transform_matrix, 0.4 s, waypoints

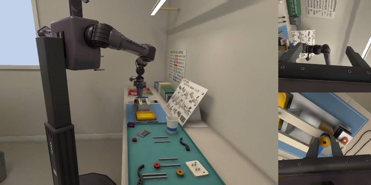R 527 -73 989, 0 0 -100, 11 99 0, 28. L 429 305 1240, 71 -71 0, 0 0 100, 110. Base. Camera -413 -919 1349, 72 65 -26, 67 -74 2
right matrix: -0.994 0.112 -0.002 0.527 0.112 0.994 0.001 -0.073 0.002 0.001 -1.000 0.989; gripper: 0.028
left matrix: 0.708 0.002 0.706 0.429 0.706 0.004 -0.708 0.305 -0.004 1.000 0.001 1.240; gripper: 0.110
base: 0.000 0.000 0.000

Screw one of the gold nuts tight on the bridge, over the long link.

right matrix: -0.988 0.154 -0.005 0.527 0.154 0.988 0.002 -0.074 0.006 0.001 -1.000 0.988; gripper: 0.043
left matrix: 0.708 0.002 0.706 0.429 0.706 0.004 -0.708 0.304 -0.004 1.000 0.001 1.241
